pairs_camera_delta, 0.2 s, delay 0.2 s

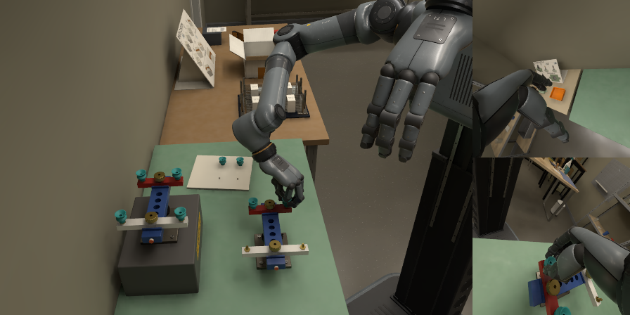R 137 109 1146, 5 82 57, 81 31 -51, 14, tips 16 30 123, 25 59 125, 6 61 124, -14 43 56. L 205 -46 545, 4 82 57, 65 -46 61, 96, tips 17 13 122, 29 -106 123, 6 -107 125, -18 -107 121. Base. Camera 875, -4 -81 -58

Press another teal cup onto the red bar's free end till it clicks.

R: position x=-1 y=-5 z=-3 rotation rx=+0.2 ry=+0.1 rz=-0.1 grip=-14 thumb thumb_x=+4 thumb_y=+24 thumb_z=-9 index index_x=-1 index_y=-12 index_z=-4 middle middle_x=+0 middle_y=-10 middle_z=-4 ring ring_x=+0 ring_y=+0 ring_z=+0 | L: position x=-1 y=+0 z=+0 rotation rx=+0.0 ry=+0.1 rz=+0.0 | base forward=+0 left=+0 turn_left=+0.0
